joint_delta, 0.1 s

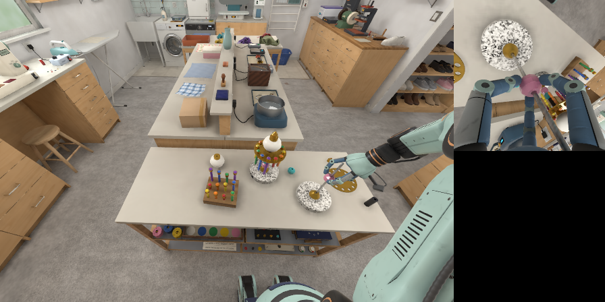R joints 40 30 98 32 65 -141, 398 -219 183, 8 46 -89, 13 88 46, 35, tips 0 -23 146, 22 14 146, -22 13 146. Torso joints 274. Base. Camera 51 209 742, 66 0 -75, 0 -100 0

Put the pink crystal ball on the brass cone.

R496548510519448467485t500509496i486493494m514492494
